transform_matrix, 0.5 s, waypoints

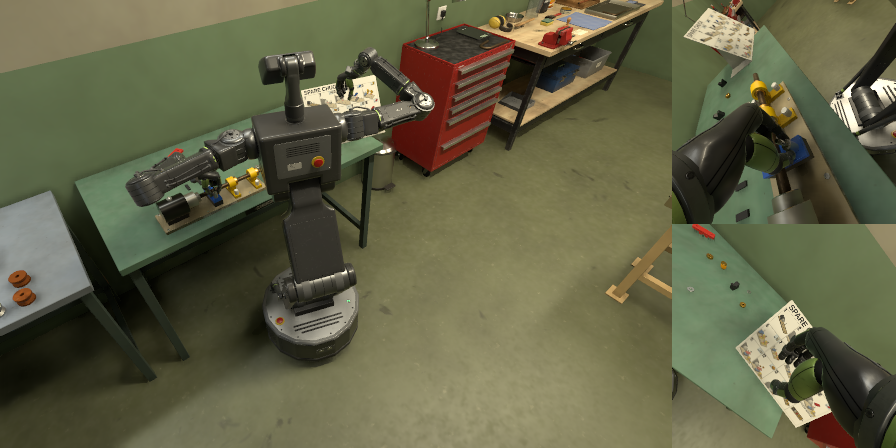R 401 -319 1157, 0 1 -100, 87 50 1, 34, tips 15 22 124, 21 71 125, 4 71 125, -12 72 122, -28 74 109. L 206 333 918, 0 0 -100, -34 94 0, 6, tips 15 -31 124, 16 -59 126, 6 -45 64, -10 -43 57, -22 -41 52. Base. Camera -1138 246 1980, 67 -23 -71, -32 -95 0
right matrix: -0.496 0.869 0.004 0.401 0.869 0.496 0.007 -0.319 0.004 0.007 -1.000 1.157; gripper: 0.034; thumb: 0.015 0.022 0.124; index: 0.021 0.071 0.125; middle: 0.004 0.071 0.125; ring: -0.012 0.072 0.122; little: -0.028 0.074 0.109
left matrix: -0.939 -0.343 0.003 0.206 -0.343 0.939 -0.003 0.333 -0.002 -0.003 -1.000 0.918; gripper: 0.006; thumb: 0.015 -0.031 0.124; index: 0.016 -0.059 0.126; middle: 0.006 -0.045 0.064; ring: -0.010 -0.043 0.057; little: -0.022 -0.041 0.052
base: 0.000 0.000 0.000

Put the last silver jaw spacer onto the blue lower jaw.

right matrix: -0.495 0.869 0.004 0.402 0.869 0.495 0.007 -0.319 0.004 0.006 -1.000 1.157; index: 0.021 0.071 0.126; middle: 0.004 0.072 0.125; ring: -0.012 0.072 0.121; little: -0.027 0.073 0.109
left matrix: -0.939 -0.343 0.004 0.207 -0.343 0.939 -0.003 0.333 -0.003 -0.004 -1.000 0.918; gripper: 0.014; thumb: 0.015 -0.025 0.124; index: 0.016 -0.065 0.125; middle: 0.007 -0.045 0.064; ring: -0.010 -0.043 0.056; little: -0.021 -0.041 0.052
